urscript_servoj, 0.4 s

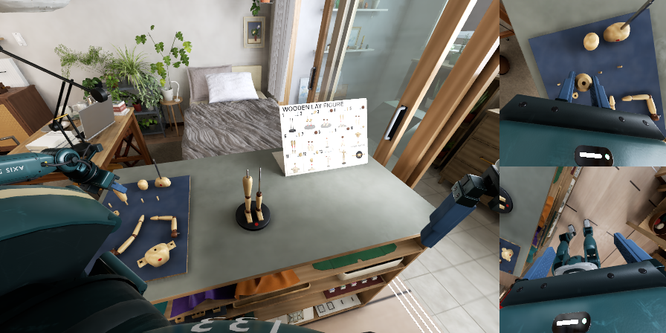R joints 95 37 -60 121 -69 115 -90, 326 -133 363, 0 0 -100, 0 -100 0, 110. L joints 82 111 -109 88 -81 39 -12, 276 682 92, 41 13 -90, 28 -96 -1, 28. Torso joints 491. Base. Head 31 38. Camera 103 45 571, 67 41 -62, 52 -86 0
servoj([1.6526, 0.6455, -1.0543, 2.1094, -1.1972, 2.0090, -1.5753]) # right
rq_move(0) # right
servoj([1.4368, 1.9436, -1.9089, 1.5359, -1.4105, 0.6729, -0.2131]) # left
rq_move(190) # left
set_torso([0.491])
set_base([0.000, 0.000, 0.0000])
set_head([0.5447, 0.6709])

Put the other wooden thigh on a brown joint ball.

servoj([1.6515, 0.6460, -1.0547, 2.1106, -1.1983, 2.0081, -1.5753]) # right
servoj([1.4181, 2.0099, -1.6699, 1.7661, -1.5265, 0.8820, -0.0854]) # left
rq_move(203) # left
